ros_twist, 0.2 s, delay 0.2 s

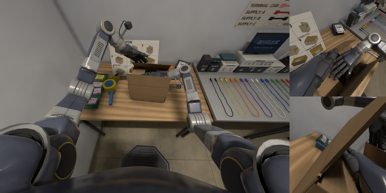R 566 -22 895, 4 44 -90, 3 90 44, 30, tips 58 103 74, 27 143 97, 5 154 101, -17 145 98, -39 122 87. L 554 63 1062, -58 -41 -71, -80 44 40, 28, tips 56 -104 74, 26 -141 100, 4 -153 102, -16 -146 96, -36 -126 82. Base. Head 3 56. Camera 102 4 1435, 56 3 -83, 6 -100 0

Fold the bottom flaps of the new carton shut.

right_twist: {linear: {x: -0.002, y: -0.002, z: 0.032}, angular: {x: 0.00, y: 0.00, z: 0.00}}
right_gripper: {position: 0.028}
right_thumb: {thumb_x: 0.000, thumb_y: 0.000, thumb_z: 0.000}
right_index: {index_x: 0.000, index_y: 0.000, index_z: 0.000}
right_middle: {middle_x: 0.000, middle_y: 0.000, middle_z: 0.000}
right_ring: {ring_x: 0.000, ring_y: 0.000, ring_z: 0.000}
right_little: {little_x: 0.000, little_y: 0.000, little_z: 0.000}
left_twist: {linear: {x: -0.008, y: 0.013, z: -0.023}, angular: {x: 0.02, y: -0.05, z: -0.04}}
left_gripper: {position: 0.029}
left_thumb: {thumb_x: 0.000, thumb_y: 0.000, thumb_z: 0.000}
left_index: {index_x: 0.000, index_y: 0.000, index_z: 0.000}
left_middle: {middle_x: 0.000, middle_y: 0.000, middle_z: 0.000}
left_ring: {ring_x: -0.004, ring_y: 0.002, ring_z: 0.005}
left_little: {little_x: -0.007, little_y: 0.005, little_z: 0.006}
cmd_vel: {linear: {x: 0.000, y: 0.000}, angular: {z: 0.00}}
head: {pan: 0.00, tilt: 0.00}
